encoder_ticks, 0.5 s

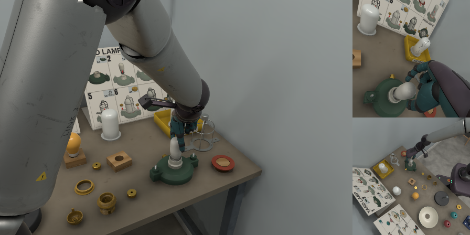R joints 28 28 22 105 36 24 -71, 563 -3 117, 0 0 -100, 87 50 0, 22, tips 2 20 125, 27 70 125, 7 45 69, -10 41 63, -22 41 56. Torso joints 586. Camera 6 -278 558, 77 39 -50, 48 -87 6
2364,2364,2297,3246,2455,2315,1243,22,2,20,125,27,70,125,7,45,69,-10,41,63,-22,41,56,586

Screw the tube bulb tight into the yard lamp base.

2364,2364,2296,3246,2454,2315,1244,0,8,37,125,25,51,122,7,45,69,-10,41,63,-21,41,55,586
